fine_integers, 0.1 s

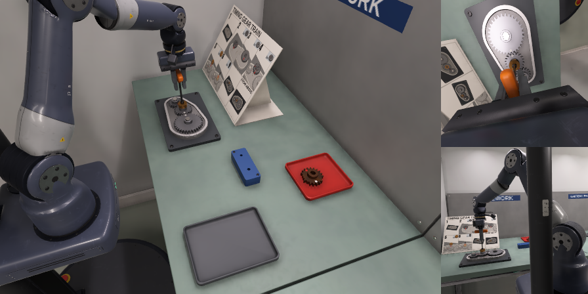R 447 322 134, 0 0 -100, -100 1 0, 17. Base. Camera 309 -533 664, 22 68 -69, 95 -33 -2
44733,32195,13351,-22118,22285,36,1733,0,0,0

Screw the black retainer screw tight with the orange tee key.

44731,32189,13275,-21858,22559,29,31,10,24,4
